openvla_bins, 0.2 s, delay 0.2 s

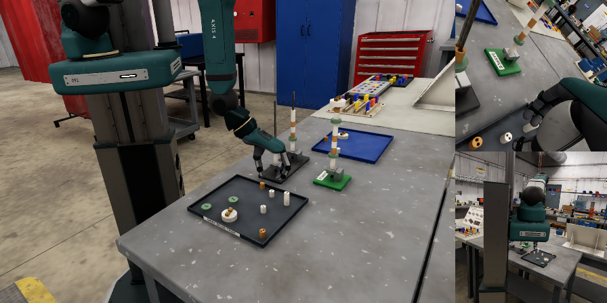R 119 60 797, 8 91 41, 96 5 -29, 28, tips 15 25 125, 22 69 125, 4 68 125. Base. Camera 473, -8 -91 -42

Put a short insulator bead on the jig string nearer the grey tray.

130 137 132 128 128 128 66 128 129 128 128 128 128 128 127 128 128 128 128
